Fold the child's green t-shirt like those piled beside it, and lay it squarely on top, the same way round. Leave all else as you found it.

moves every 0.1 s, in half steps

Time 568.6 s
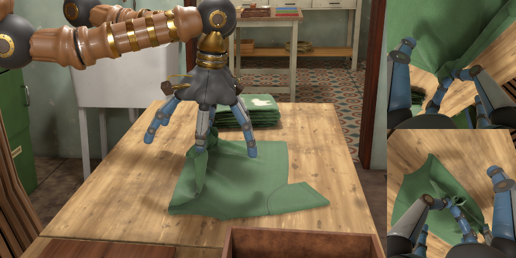C520 R501601501486599503509498600000t500488674i616500677m500507672r384500677e406540495 L506611554486599503477500403001t500512674i615500677m500492673r384500677e422535598

R481486505499508496500 L486498501
R472486507497508497500 L480498504499500496500
R466488510497510497500 L478496505499500496500
R465488508497512497500 L477498503499500496500
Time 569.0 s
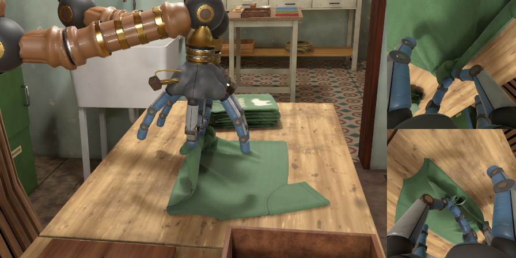C520 R497599502489599503515499599000t500488674i616500677m500507671r384500677e400541495 L503611554489599503477500403001t500512674i615500677m500492673r384500677e417537600

R465490505497514497500 L477498503499500496500
R464492506499514496500 L475500505499500496500
R459494507498514494500 L475498505498500494500
R455498511496514495500 L471500506498500494500
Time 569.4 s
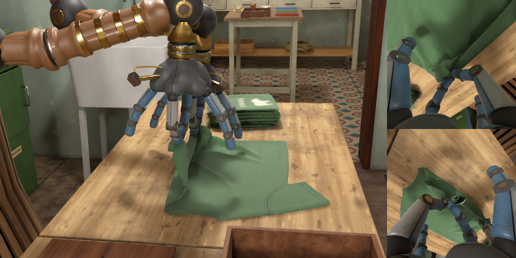C520 R488597503494600502527500596000t500488674i616500677m500507671r384500677e390543496 L498610555493600501477500403001t500512674i615500677m500492673r384500677e410539603

R452502514497512497500 L470500504499500496500
R449508511499510496500 L468504503499500496500
R448514509499510496500 L468508503499500496500
R445522509497510497500 L471512503
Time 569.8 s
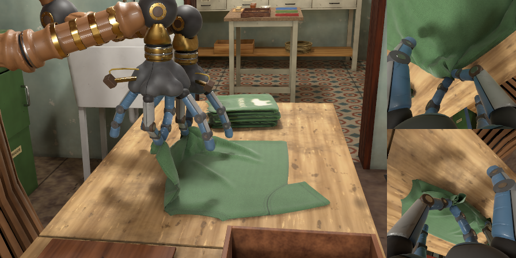C520 R479598505497600501534500594000t500488674i616500677m500507671r384500677e377543497 L492611556496600501477500403001t500512674i615500677m500492673r384500677e402541606

R444528507497508497500 L473514502500500497500
R450530505500508497500 L473514502499500496500
R457526507500508497500 L476514502499500496500
R467522507499508498500 L480512504
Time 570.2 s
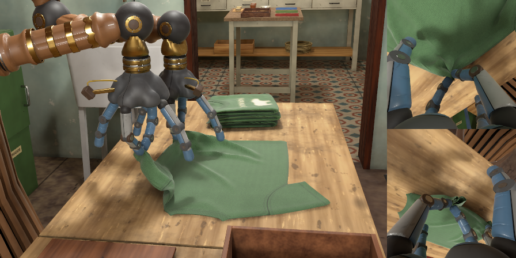C520 R467605507499600500541500591000t500488674i616500677m500507671r384500677e364543498 L486615556499600500477500403001t500512674i615500677m500492673r384500677e396542608

R473522504499506498500 L483508504499500498500
R477520503500504500500 L487506503
R481518502500504500500 L488508502
R484516503500504500500 L490506503
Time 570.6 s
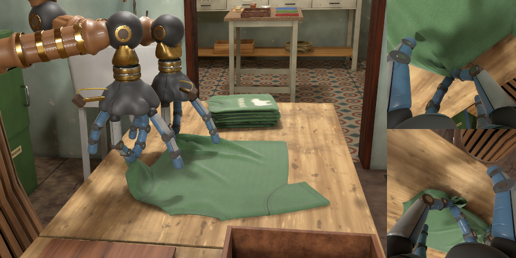C520 R462609507500600500545501589000t500488674i616500677m500507671r384500677e358542498 L483617557500600500477500403001t500512674i615500677m500492673r384500677e393543610

R487512503502504499500 L491506502
R490510503 L494504502
R493508504499502498500 L494504502
R496504501
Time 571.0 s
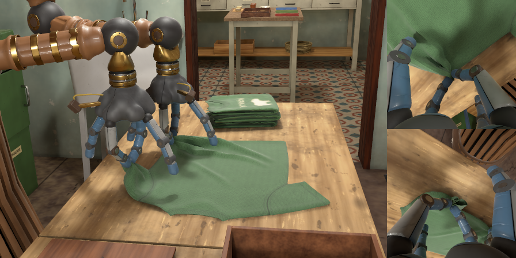C520 R460612508500600500547500588000t500488674i616500677m500507671r384500677e356541498 L482618557500600500477500403001t500512674i615500677m500492673r384500677e392543610

hold
R498500501
R498500501
hold
hold
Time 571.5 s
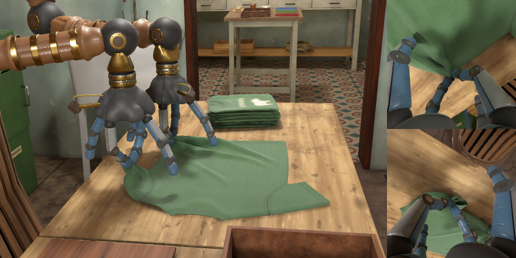C520 R460613508500600500547500588000t500488674i616500677m500507671r384500677e356541498 L482618557500600500477500403001t500512674i615500677m500492673r384500677e392543610

R504494499 L504494505
R512490498500498500500 L506490508
R516488497500496500500 L509490508
R519486498500496500500 L511490507
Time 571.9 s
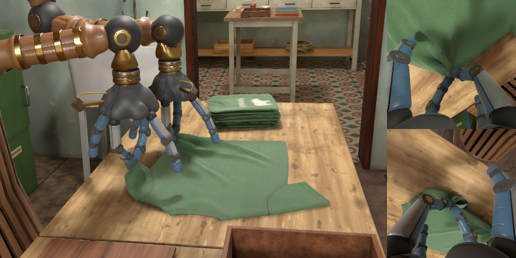C520 R462611507500600500546500589000t500488674i616500677m500507671r384500677e358542498 L483617558500600500477500403001t500512674i615500677m500492673r384500677e393543610

R522486495500496500500 L514490507
R523488494501494502500 L516492507
R529490494501494502500 L518492509501500502500
R533492493500492503500 L519492508
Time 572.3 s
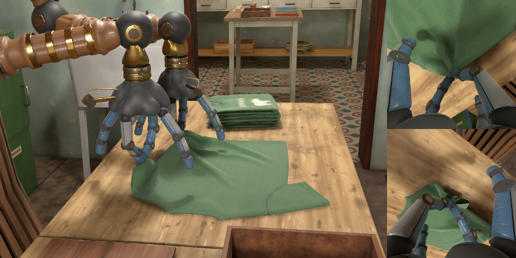C520 R468609506500600500542500591000t500488674i616500677m500507671r384500677e365543497 L487615560499600500477500403001t500512674i615500677m500492673r384500677e396542609

R538492492501490504500 L524494507500500503500
R542492491501488504500 L525494505501500504500
R544492490501488504500 L527494504
R543494493502490506500 L528492503503500503500
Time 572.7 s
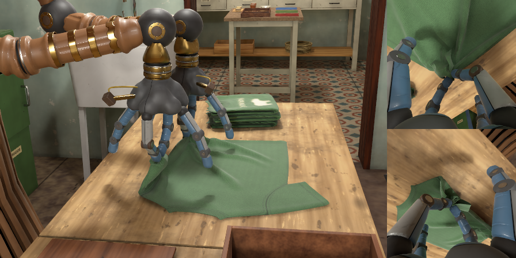C520 R479607504495600501533501594000t500488674i616500677m500507671r384500677e376543497 L494614561497600501477500403001t500512674i615500677m500492673r384500677e402541607

R542496494502490506500 L524494504501500504500
R541498493501488504500 L524496501500500503500
R538500492501488504500 L520500499
R536500494504488505500 L520498499501500502500
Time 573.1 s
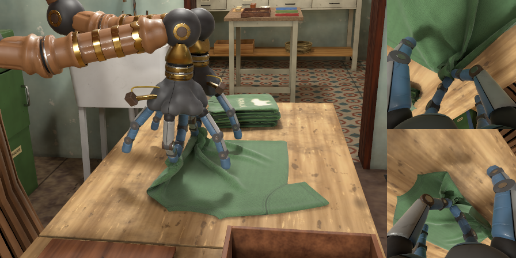C520 R487607502491600502526501597000t500488674i616500677m500507671r384500677e389543496 L498614561494600501477500403001t500512674i615500677m500492673r384500677e408540605

R535500495504488505500 L518500500
R533502493503488503500 L516500500
R533506493503490503500 L513500500500500500500
R532506495501492504500 L511502501
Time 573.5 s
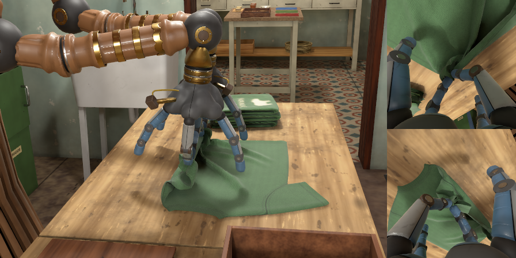C520 R495608501487599503517499599000t500488674i616500677m500507671r384500677e399541495 L502614561493600502477500403001t500512674i615500677m500492673r384500677e412539603

R529506494501492504500 L514502501500500503500
R526506494503492503500 L513500500
R525506495501492502500 L508500501
R519504498501494502500 L506502501
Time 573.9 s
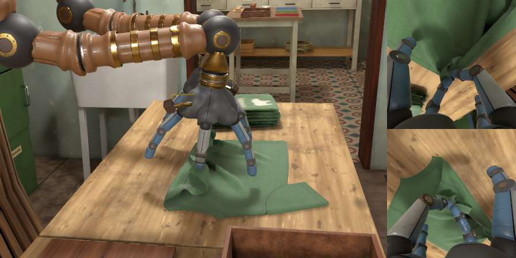C520 R502611499483599504510498599000t500488674i616500677m500507671r384500677e408539495 L505615560492600502477500403001t500512674i615500677m500492673r384500677e416537602

hold
hold
R498498501
hold
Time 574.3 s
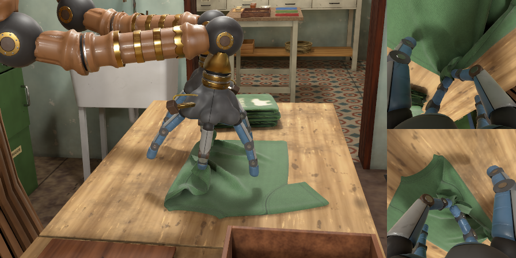C520 R502611499483598504510498599000t500488674i616500677m500507671r384500677e409539495 L506615560492600502477500403001t500512674i615500677m500492673r384500677e416537602

hold
R504498499500498500500
R507498496500496500500 L500500503i501500500
R511498494500496500500 L498500504t500489494i508500496m500515490r492500496
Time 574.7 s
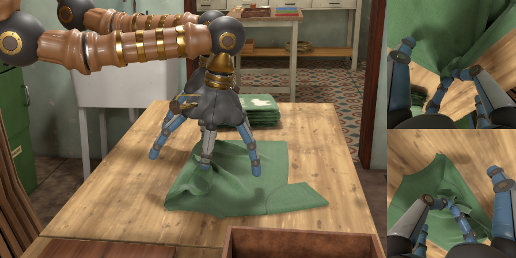C520 R504611499483598504508498600000t500488674i616500677m500507671r384500677e411538494 L506615560492600502477500403001t500512674i616500677m500492673r384500677e416537602

R511500494500496500500 L498498504t500501500i517500491m500499500r480500489
R511500494501496502500 L498498504t500512504i522500486m500484506r478500487
R513498494503496500500 L499500506t500510504i520500486m500485506r480500487
R515498493502494499500 L499500506t500513503i515500489m500481505r487500490
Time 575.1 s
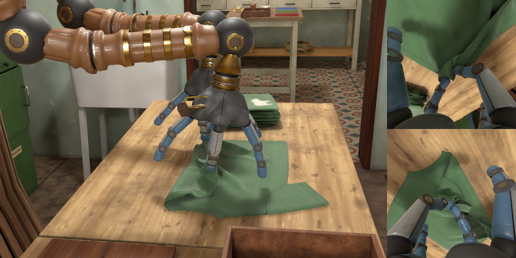C520 R507611497482598505505496600000t500488674i616500677m500507671r384500677e414537494 L506615561492600502477500403024t500523678i640500662m500479678r359500662e416537602

R515500493500494500500 Lt500504501m500493502
R515502493500496500500 L498496504t500507500m500492500
R516502494500496500500 L498496504t500502500m500498500
R515502496500496500500 L498496504t500507500m500493500
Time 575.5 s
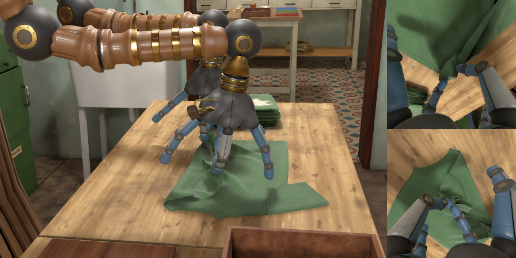C520 R511612496481598504501496600000t500488674i616500677m500507671r384500677e419535493 L506615562492600502477500403039t500530679i646500658m500471679r355500658e416537602

R512504495502496499500 L497494505t500502500m500497500
R512506495502496499500 L497494505t500507500m500493500
R509506495 L497494505t500502500m500497500
R507506496499498498500 L498492504t500507500m500493500
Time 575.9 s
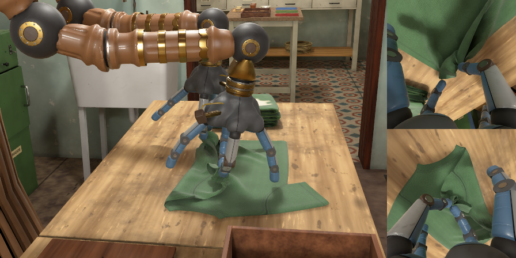C520 R513613494481598504499495600000t500488674i616500677m500507671r384500677e422534493 L506614563492600502477500403050t500535679i646500658m500465679r355500658e415538602

R506504498 L498492504t500509500m500490500
R504500499
R500498500500498500500m500479485
hold
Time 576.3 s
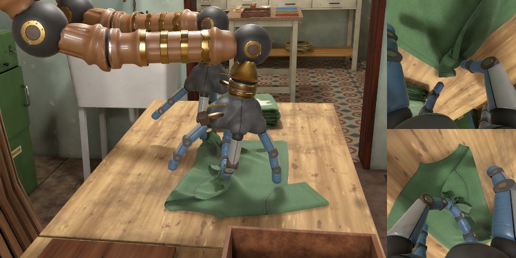C520 R514614494481598504497496600000t500488674i616500677m500507671r384500677e423534492 L506613563492600502477500403068t500544679i646500658m500456679r355500658e415538603

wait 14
Rt500516489
hold
hold
L497494500502504499500m500501500
L494490499501508494500t500499500
L493486501501512492500t500498499m500503499
